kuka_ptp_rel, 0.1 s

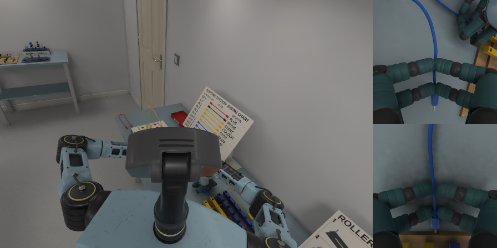R joints 61 14 -77 70 62 -85 99, 513 -48 -8, 0 0 -100, 71 -71 0, 4, tips 19 -10 108, 19 11 108, -19 11 108, -19 -11 108. L joints 81 53 -104 105 -83 40 -69, 474 99 57, 14 -56 -82, -42 -78 46, 0, tips 19 5 109, 19 -6 109, -19 -7 108, -19 6 108. Torso joints 691. Base. Camera -146 -49 862, 80 16 -58, 26 -96 9

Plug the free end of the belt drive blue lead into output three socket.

R: GRIP(0.0)
R: SET_thumb({thumb_x 0.0, thumb_y 1.4, thumb_z 0.9})
R: SET_index({index_x 0.0, index_y -1.4, index_z 0.8})
L: GRIP(0.2)
